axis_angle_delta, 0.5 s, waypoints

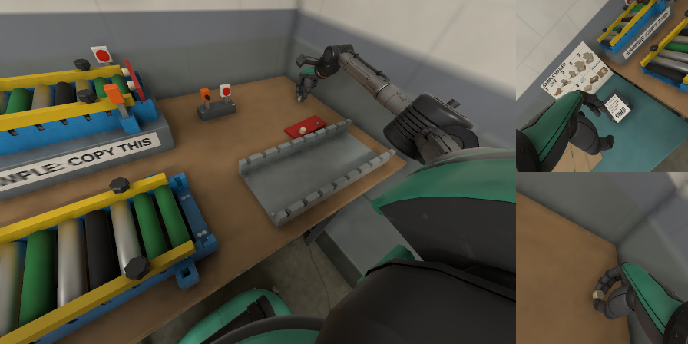R 637 -594 879, 4 -1 -100, 94 -34 4, 14, tips 16 33 124, 23 63 125, 7 62 125, -10 42 56, -22 42 51. L 274 559 1063, 1 0 -100, -98 19 -1, 46, tips 15 -16 124, 24 -78 126, 7 -77 125, -10 -40 66, -22 -39 59. Base. Head -32 42. Camera 145 -44 1245, 50 -39 -77, -52 -85 9

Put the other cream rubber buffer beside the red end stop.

right position: 0.0 -0.1 0.6; gripper: 0.0; thumb: 0.0 1.1 -0.3; index: -0.1 -0.5 -0.1; middle: 0.0 -0.5 -0.2; ring: 0.0 0.0 0.0; little: 0.0 0.0 0.0
left position: 0.0 0.0 0.0; gripper: 4.6; thumb: 0.0 -0.1 0.0; index: 0.0 0.0 0.0; middle: 0.0 0.0 0.0; ring: 0.0 0.0 0.0; little: 0.0 0.0 -0.1
